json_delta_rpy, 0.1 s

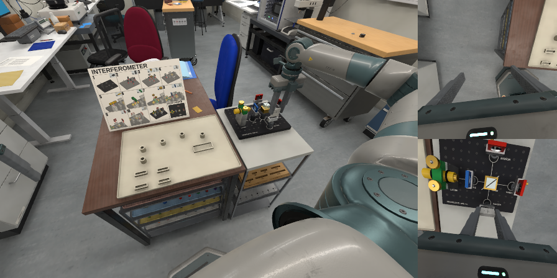R 489 -619 869, 0 0 -100, -26 -96 0, 39. L 562 330 937, 0 0 -100, -1 -100 0, 128. Camera 123 -41 1340, 58 -34 -74, -50 -86 0

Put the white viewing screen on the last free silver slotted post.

{"right": {"grip": 0.00}}
